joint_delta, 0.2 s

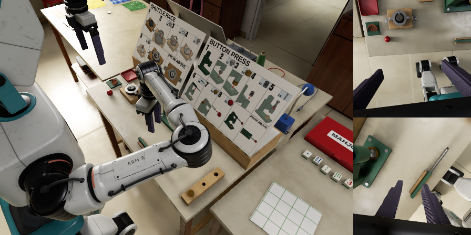R joints 103 28 -95 104 101 -88 144, 421 -82 148, 0 0 -100, -93 -37 0, 42. L joints -23 140 50 102 138 -93 45, 379 225 343, 0 0 -100, 0 -100 0, 128. Torso joints 304. Base. Camera 107 -556 833, 44 49 -75, 74 -67 0

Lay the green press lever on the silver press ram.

R486509485538483524622500 L500500500500500500500500 B500500500
